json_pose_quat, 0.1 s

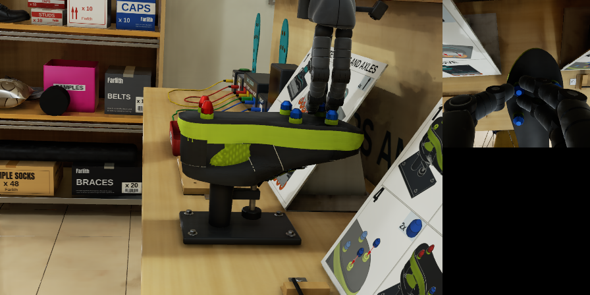R 753 -110 211, 0 0 -100, -11 -99 0, 4, tips 0 -14 177, 15 13 178, -15 12 178. Base. Camera 473 -968 359, 14 96 -26, 99 -13 7
{"arm": {"position": [0.753, -0.110, 0.211], "rotation": [0.000, -0.998, 0.058, -0.002], "gripper": 0.004, "thumb": [0.000, -0.014, 0.177], "index": [0.015, 0.013, 0.178], "middle": [-0.015, 0.012, 0.178]}, "base": [0.000, 0.000, 0.000]}

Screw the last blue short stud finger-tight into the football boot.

{"arm": {"position": [0.754, -0.111, 0.210], "rotation": [0.000, -0.961, 0.276, -0.001], "gripper": 0.000, "thumb": [0.000, -0.008, 0.174], "index": [0.015, 0.008, 0.176], "middle": [-0.015, 0.006, 0.176]}}
